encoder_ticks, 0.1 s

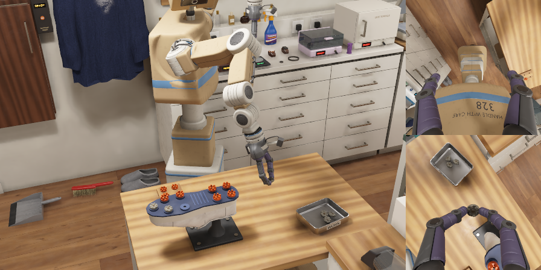R joints 116 21 114 91 59 3 -101, 365 -624 998, 33 -10 -94, -23 -97 2, 19, tips 0 -19 146, 0 17 146. L joints 162 -16 -119 78 -40 77 -68, 283 -28 1268, 0 0 -100, 0 -100 0, 126, tips 0 75 146, 0 -74 147. Torso joints 560. Base. Camera 361 -1873 1880, -14 86 -50, 99 14 -4
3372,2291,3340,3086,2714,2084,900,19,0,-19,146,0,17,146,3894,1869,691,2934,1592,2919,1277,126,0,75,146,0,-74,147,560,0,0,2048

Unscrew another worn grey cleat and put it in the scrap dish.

3317,2286,3407,3031,2665,2035,973,4,0,-5,141,0,-4,138,3894,1870,691,2935,1592,2919,1277,126,0,75,146,0,-74,147,560,0,0,2048
